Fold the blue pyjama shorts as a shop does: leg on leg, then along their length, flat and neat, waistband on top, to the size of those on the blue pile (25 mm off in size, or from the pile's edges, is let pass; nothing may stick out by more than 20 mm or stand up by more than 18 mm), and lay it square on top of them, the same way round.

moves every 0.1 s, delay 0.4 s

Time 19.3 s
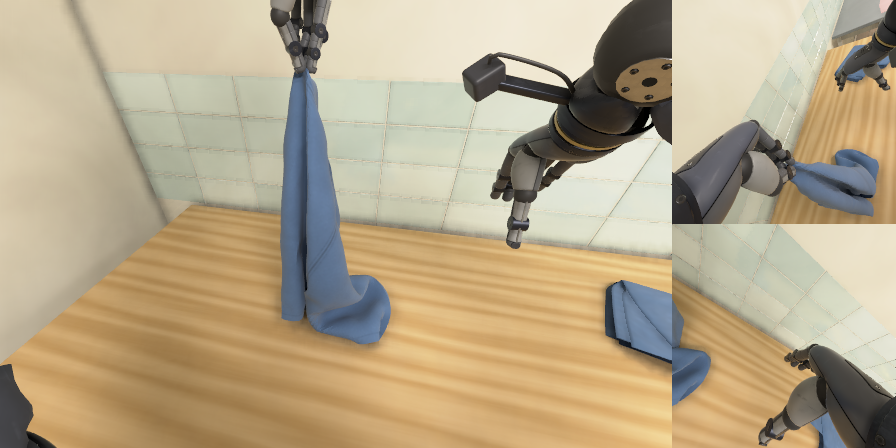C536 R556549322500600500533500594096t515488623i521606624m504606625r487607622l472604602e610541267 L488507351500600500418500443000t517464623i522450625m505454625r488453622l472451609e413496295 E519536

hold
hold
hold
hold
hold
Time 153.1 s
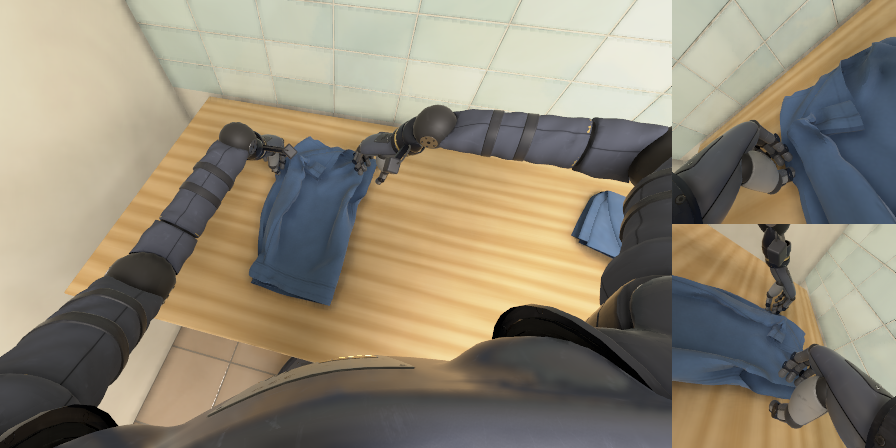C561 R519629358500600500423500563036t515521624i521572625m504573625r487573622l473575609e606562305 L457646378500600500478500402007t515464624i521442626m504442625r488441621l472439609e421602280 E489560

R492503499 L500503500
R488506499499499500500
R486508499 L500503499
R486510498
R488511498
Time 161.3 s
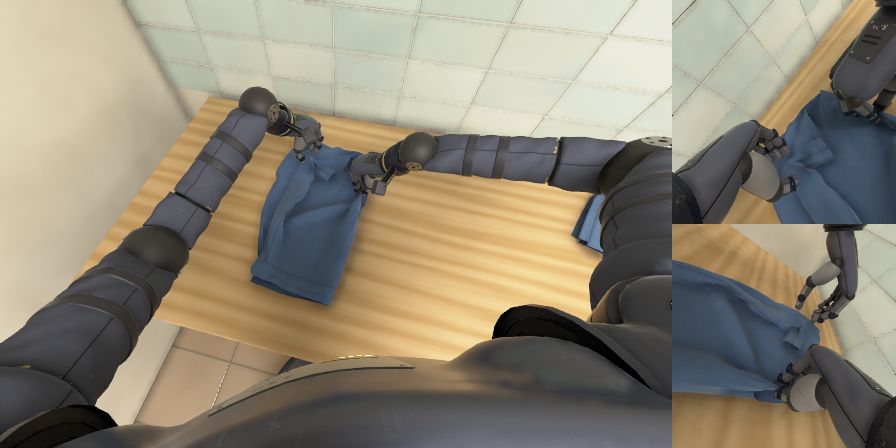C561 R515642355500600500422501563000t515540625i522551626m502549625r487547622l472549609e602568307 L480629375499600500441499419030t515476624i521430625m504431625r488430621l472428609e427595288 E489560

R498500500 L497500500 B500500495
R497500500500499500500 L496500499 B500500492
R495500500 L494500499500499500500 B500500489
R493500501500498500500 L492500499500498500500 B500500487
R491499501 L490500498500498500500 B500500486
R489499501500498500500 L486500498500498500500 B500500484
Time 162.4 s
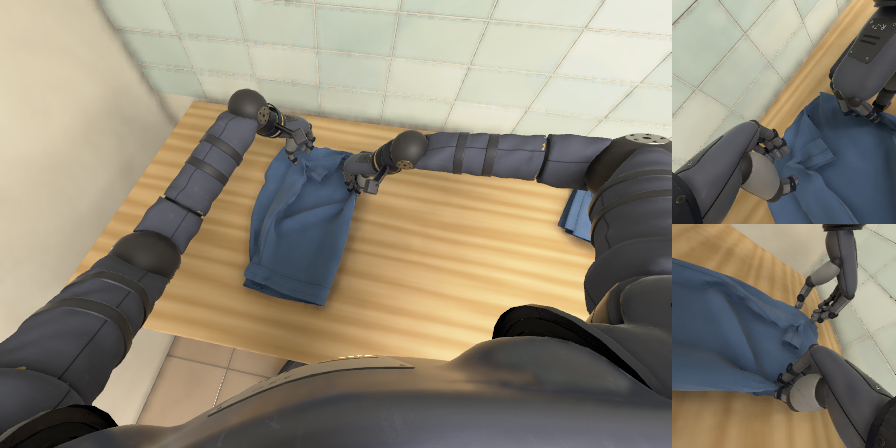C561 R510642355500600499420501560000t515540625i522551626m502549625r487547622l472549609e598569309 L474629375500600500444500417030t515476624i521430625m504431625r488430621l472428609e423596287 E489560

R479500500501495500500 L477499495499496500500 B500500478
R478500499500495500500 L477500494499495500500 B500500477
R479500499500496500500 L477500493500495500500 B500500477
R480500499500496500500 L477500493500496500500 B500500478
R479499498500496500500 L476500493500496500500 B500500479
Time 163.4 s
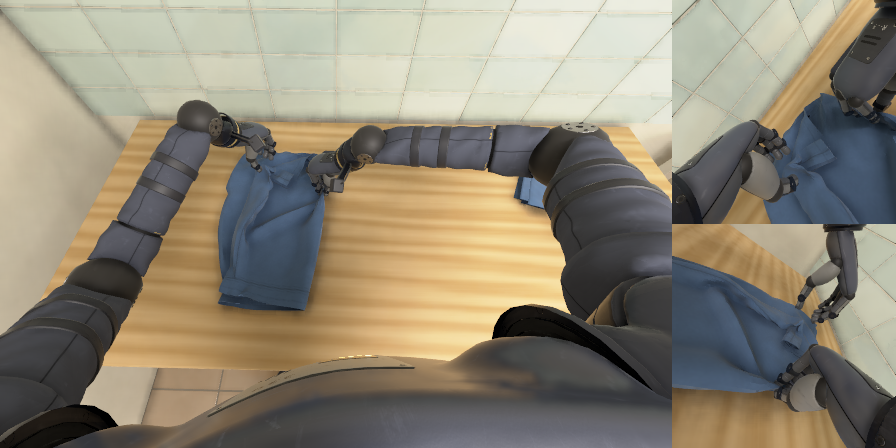C561 R489642355500600500412500547000t515540625i522551626m502549625r487547622l472549609e582572317 L451629369500600499457499410030t515476624i521430625m504431625r488430621l472428609e409600277 E489560

R484500497500497500500 L483500493499497500500 B500500487
R486500498500497500500e487496505 L485500494499497500500 B500500490
R487500497500497500500e488493505 L487500494500497500500e490498492 B500500492
R489499498e491496503 L489500495 B500500494
R492500498500499501500e494498502 L492500496500499500500 B500500496
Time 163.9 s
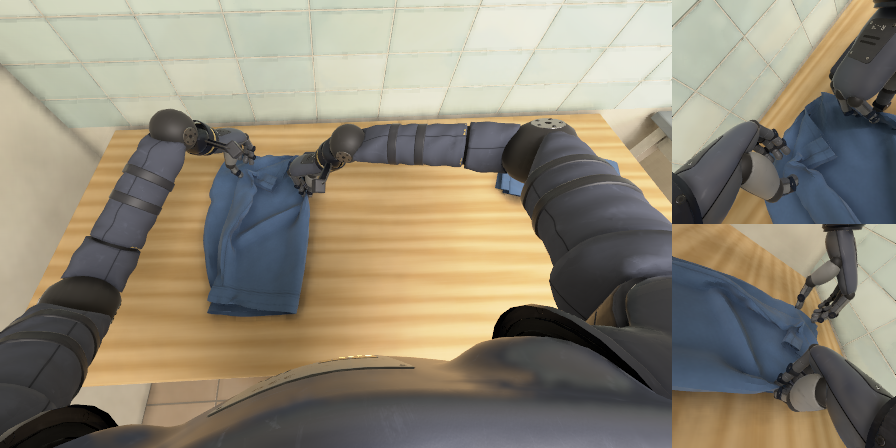C561 R477642354500600499408501539000t515540625i522551626m502549625r487547622l472549609e573573321 L439629364500600500465500406030t515476624i521430625m504431625r488430621l472428609e401601270 E489560

R494500498500499501500 L494500497500498500500
R496499499500499500500 L495499497
R496500499 L496500497
hold
R500500500 L499500500
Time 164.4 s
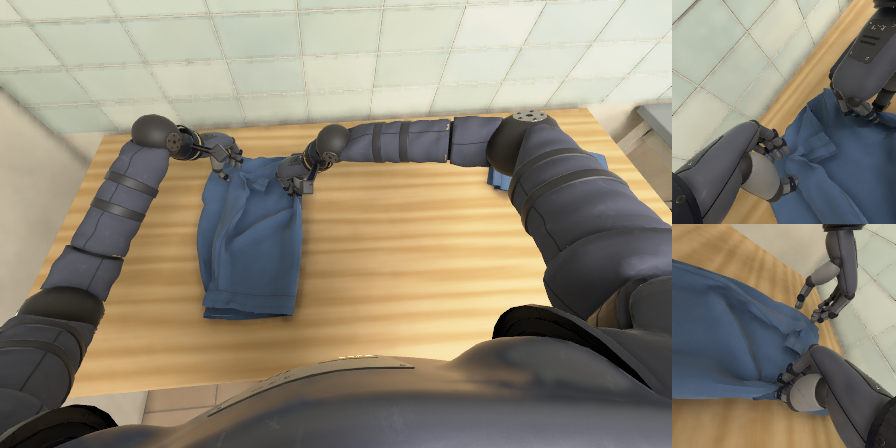C561 R471642353500600499406500535000t515540625i522551626m502549625r487547622l472549609e567571323 L432629361500600499469499405030t515476624i521430625m504431625r488430621l472428609e397600267 E489560

R500500500500499500500
L500500500
hold
R501499500 L500500500
hold
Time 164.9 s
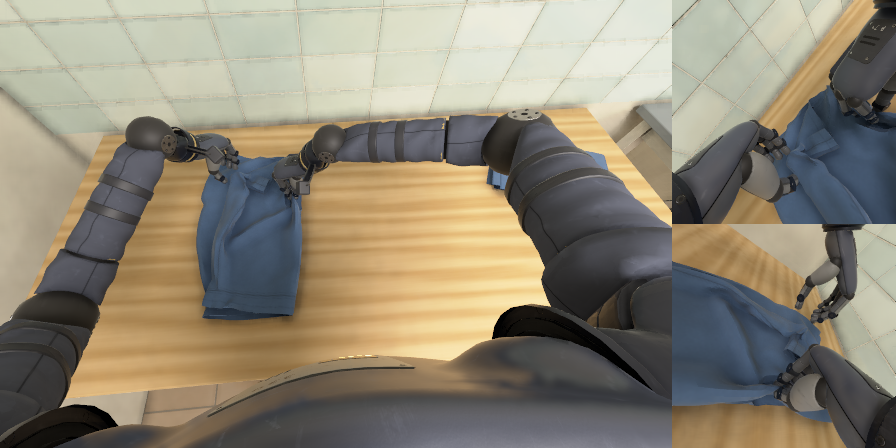C561 R469642352500600499406500535000t515540625i522551626m502549625r487547622l472549609e565571323 L430629360500600500470500405030t515476624i521430625m504431625r488430621l472428609e396601265 E489560

R500500500 E504500
E523500
E551500
E572500
E572500
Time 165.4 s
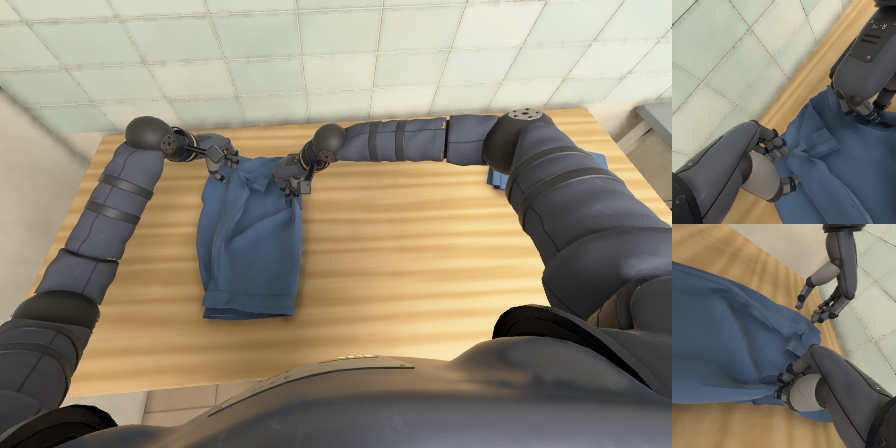C561 R470642352500600499406500534000t515540625i522551626m502549625r487547622l472549609e565570323 L430629361500600499470499405030t515476624i521430625m504431625r488430621l472428609e396601265 E489560

E551500
hold
hold
hold
hold
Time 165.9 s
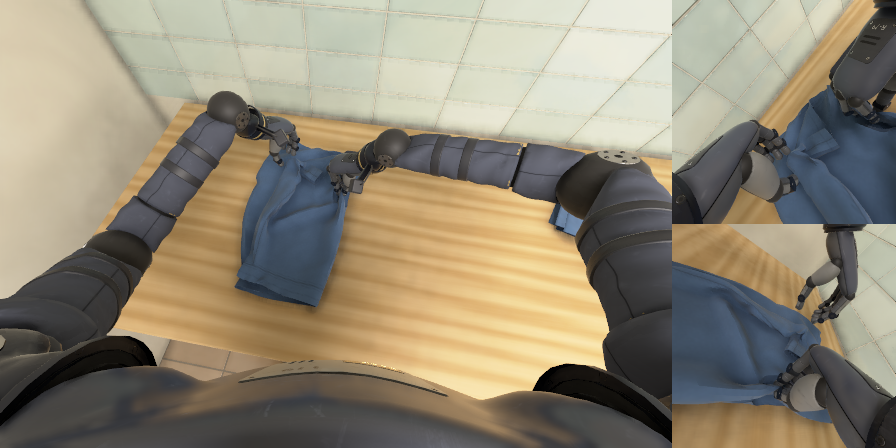C561 R506642355500600499419500559000t515540625i522551626m502549625r487547622l472549609e589571300 L470629374500600499444499417030t515476624i521430625m504431625r488430621l472428609e410601293 E505560

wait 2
Rm503491495
Rt504530485i498483492m502496496r500504500l500503500
Rt501508495i499501499m501507499r500511501l499512501
Rt500491499i500511499m499512500r500514500l500517500
Rt501487500i502514500m500514500r500516501
Rt501484501i501513499m500512501r500510499
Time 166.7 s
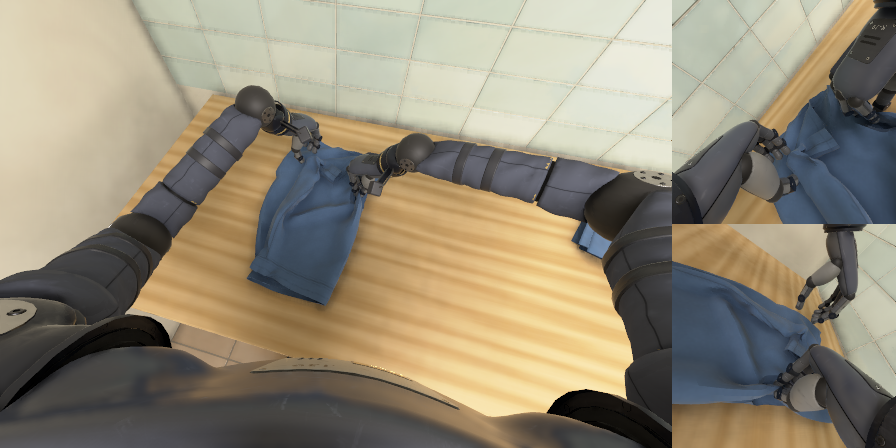C561 R513642354500600499423500564000t515540625i522551626m502549625r487547622l472549609e593571294 L479629376500600499439499421030t515476624i521430625m504431625r488430621l472428609e414601298 E509560

Rt500492501i500506500m500506501l501504500
Rt500498500m500501500
Ri500498500m500499500
hold
hold
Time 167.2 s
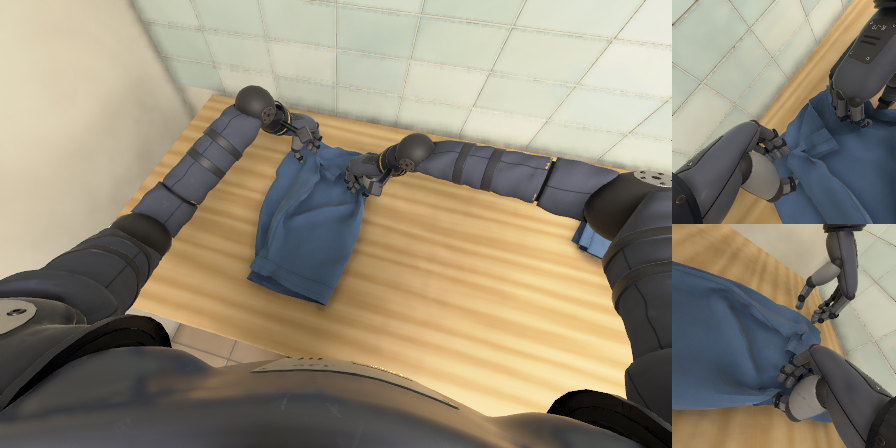C561 R513642354500600499423500564020t515530624i521565626m504564625r487565622l472566609e593571294 L479629376500600499439499421030t515476624i521430625m504431625r488430621l472428609e414601298 E509560

hold
hold
R500500499
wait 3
R503497498500501500500 L503500501t500497500i500502500r500501500l500501500
R506494496501502500500 L507500501t500493499i500504500m500501500
R509491495501502500500 L514500500501501500500t500497500i500502500
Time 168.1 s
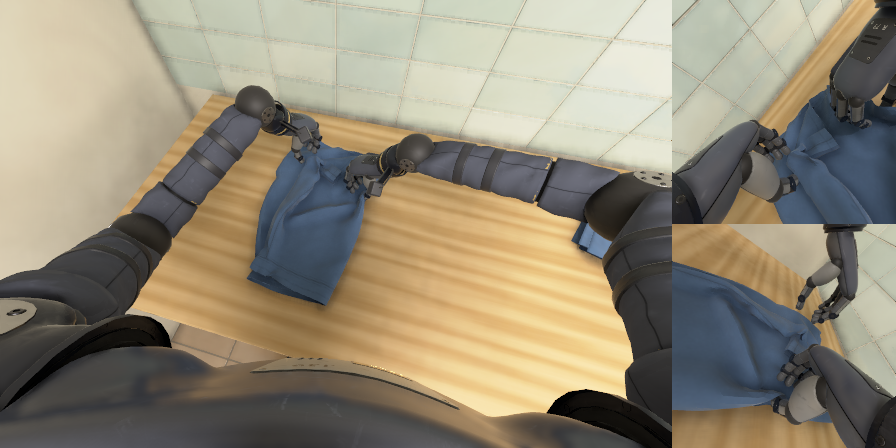C561 R513642354500600499423500564022t515528624i521565625m504565625r487566621l473568610e593571294 L479629376500600499439499421030t515476624i521430625m504431625r488430621l472428609e414601298 E509560

R511489493500502500500 L519500499t500501500i500499500
R512488493500503500500 L520501499500501500500i500498500
R512489492500503500500 L520502498
R513488491500503500500 L519505497
R513487491500504500500 L519507496
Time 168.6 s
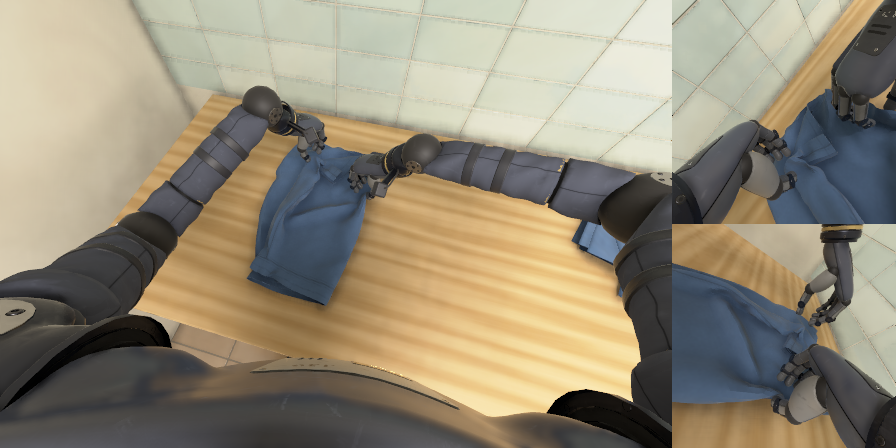C561 R515640353500600500425500566022t515528624i521565625m504565625r487566621l473568610e596569293 L482630376500600500438500421024t515471624i521433625m504431625r488431621l472429609e417601299 E509560

R513488491500504500500 L516509496
R512489490499504500500 L513511497
R511490490499505500500 L509514499
R510492492500505500500 L505516499
R507495494500504499500 L502515499
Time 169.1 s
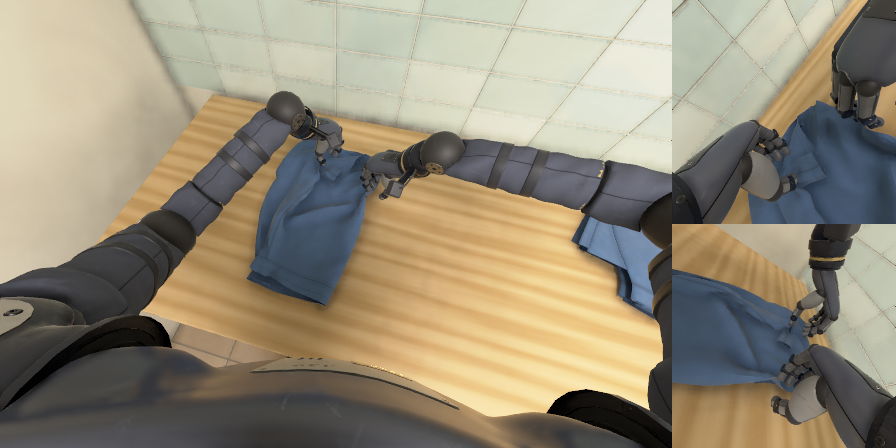C561 R523633348500600501430499571022t515528624i521565625m504565625r487566621l473568610e605566288 L494632374500600500438500422028t515474624i521431625m504431625r488431621l472429609e424602301 E509560

R504496496500503500500 L501512500
R502498498500502500500
L500502500
hold
hold
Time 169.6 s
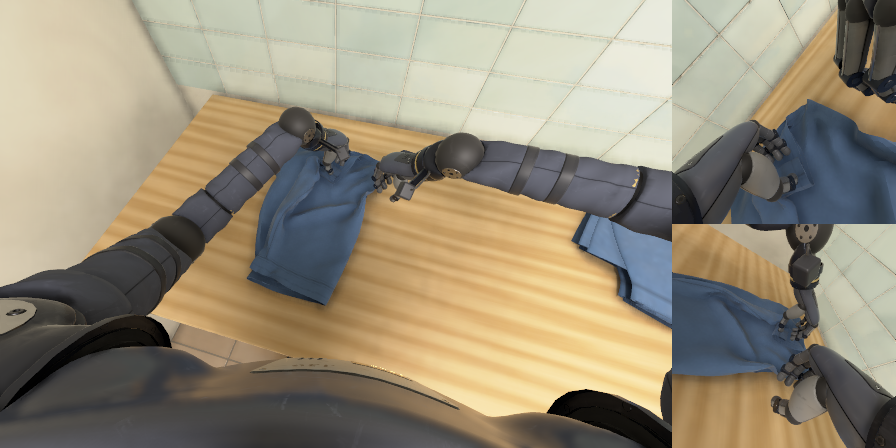C561 R528628343500600500436500577022t515528624i521565625m504565625r487566621l473568610e610564283 L498640374500600500438500422028t515474624i521431625m504431625r488431621l472429609e427604299 E509560

Lt500496500i500505500m500504500r500503500l500505500
L500501500t500495500r500504500
Li500506500m500505500r500504500l500505500
L500501500t499496500i500506500m500505500r500504500l500506500
Lt499496500i500506500r500504500l500506500
Lt500496500i500506500m500505500r500504500l501506500
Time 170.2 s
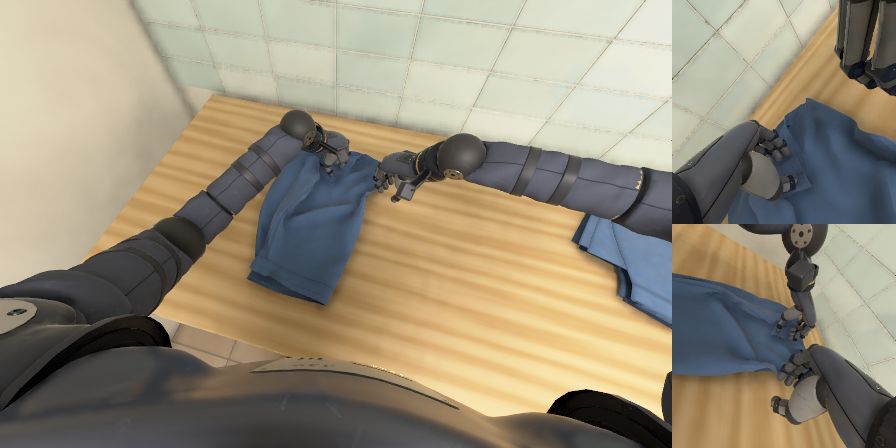C561 R529628343500600500437500577022t515528624i521565625m504565625r487566621l473568610e611564282 L498641374500600500438500422027t515474624i521432626m504432625r488431621l472430609e428605299 E509560

Lt500496500i500506500m500505500r500504500l501506500
Lt500496500i500506500m500505500r500504500l500506500
Lt500496500i500506500m500505500r500504500l500506500
Lt500495500i500507499m500505500r500504500l500506500
L499497500t500495500i500507498m500505500r500504500l500506500
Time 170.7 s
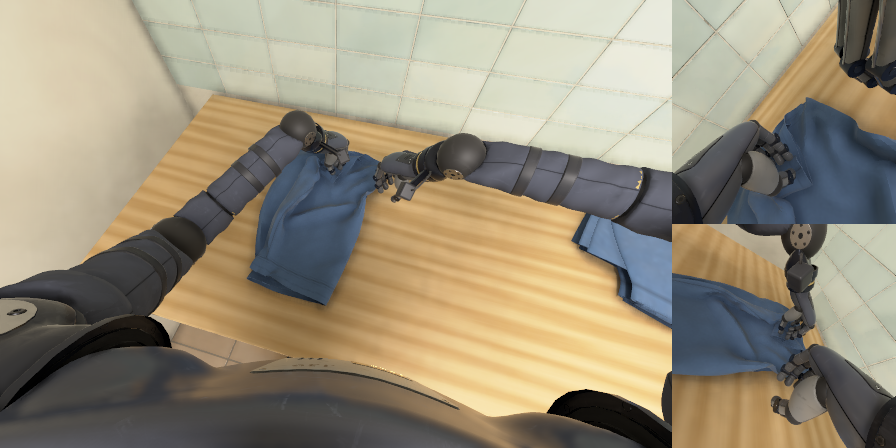C561 R529628343500600500437500577022t515528624i521565625m504565625r487566621l473568610e611564282 L498641374500600500438500422010t515466624i521442626m504440625r488438621l472440610e428605299 E509560

L498493501t500495500m500505500r500504500
L497489503t500494500m500505500r500504500
L497487505500498500500t500493499m500505499r500504500
L497486506500494500500t500493499m500504500r500504500
L496486506500490500500t501490496i499505498m500502498r500506500
